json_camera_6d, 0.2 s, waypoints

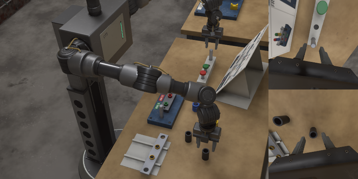R 316 251 1521, 10 75 66, 92 19 -35, 56. L 443 -248 1982, 9 75 66, -92 -20 35, 44. Base. Camera 1304, -10 -74 -66
{"right": {"position": [0.316, 0.251, 1.521], "rotation": [0.390, -0.636, 0.666, 0.916, 0.192, -0.353], "gripper": 0.056}, "left": {"position": [0.443, -0.248, 1.982], "rotation": [-0.392, 0.637, -0.664, -0.915, -0.197, 0.352], "gripper": 0.044}, "base": [0.000, 0.000, 0.000]}

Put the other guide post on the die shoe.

{"right": {"position": [0.316, 0.252, 1.521], "rotation": [0.390, -0.636, 0.666, 0.916, 0.192, -0.353], "gripper": 0.056}, "left": {"position": [0.446, -0.227, 2.000], "rotation": [-0.392, 0.638, -0.663, -0.915, -0.197, 0.351], "gripper": 0.044}, "base": [0.000, 0.000, 0.000]}
